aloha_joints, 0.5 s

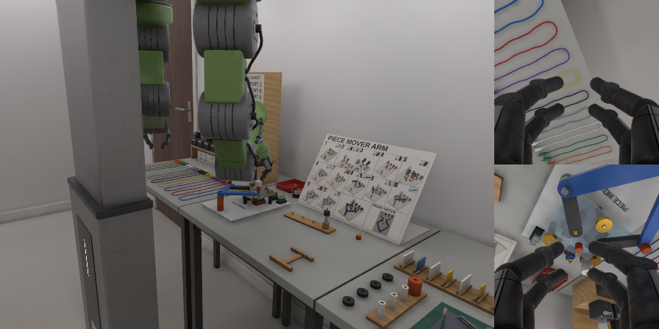R joints -44 0 30 83 143 110 61, 452 148 129, 31 24 -92, -61 79 1, 27, tips 18 -21 147, 18 21 146, -18 21 146, -18 -21 146. L joints 66 -20 72 66 107 163 16, 236 550 195, 0 0 -100, -91 42 0, 30, tips 18 23 147, 18 -23 147, -18 -23 146, -18 23 147. Torso joints 764. Base. Camera -314 -778 480, 59 76 -25, 79 -61 2
[1.155, -0.351, 1.256, 1.151, 1.866, 2.839, 0.274, 0.24, 0.018, 0.023, 0.147, 0.018, -0.023, 0.147, -0.018, -0.023, 0.146, -0.018, 0.023, 0.147, -0.766, -0.008, 0.530, 1.453, 2.489, 1.912, 1.056, 0.21, 0.018, -0.021, 0.147, 0.018, 0.021, 0.146, -0.018, 0.021, 0.146, -0.018, -0.021, 0.146, 0.764, 0.000, 0.000, 0.000]

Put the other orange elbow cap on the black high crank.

[1.155, -0.350, 1.255, 1.152, 1.867, 2.838, 0.275, 0.23, 0.018, 0.023, 0.146, 0.018, -0.023, 0.147, -0.018, -0.023, 0.146, -0.018, 0.023, 0.147, -0.484, -0.083, 0.598, 1.460, 2.397, 2.120, 0.900, 0.21, 0.018, -0.021, 0.147, 0.018, 0.022, 0.146, -0.018, 0.021, 0.146, -0.018, -0.021, 0.146, 0.764, 0.000, 0.000, 0.000]
